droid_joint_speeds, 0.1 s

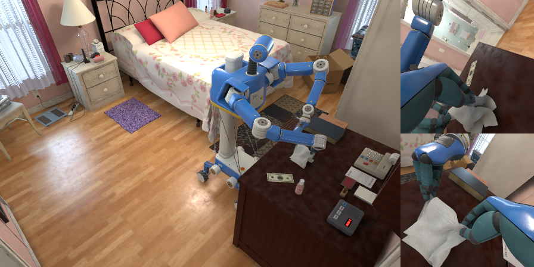R joints 77 40 -70 58 123 -76 -62, 632 -82 926, -15 0 -99, -3 100 1, 0, tips 15 41 123, 21 56 124, 4 56 124. L joints 102 49 -112 112 4 -3 73, 515 -58 917, 32 -25 -92, 2 97 -26, 0, tips 13 -41 125, 16 -53 126, 6 -45 63. Torso joints 568. Base. Camera 1011 -1387 2121, -55 51 -66, 69 72 -2

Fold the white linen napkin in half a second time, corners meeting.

[0.00, 0.00, 0.00, 0.00, 0.00, 0.00, 0.00, 1.00, 0.000, -0.023, 0.007, 0.002, 0.011, 0.009, 0.000, 0.000, 0.000, 0.00, -0.01, 0.00, 0.00, 0.01, -0.01, 0.00, 1.00, 0.000, 0.000, 0.000, 0.000, 0.000, 0.000, 0.000, 0.000, 0.000, 0.000, 0.000, 0.000, 0.00]
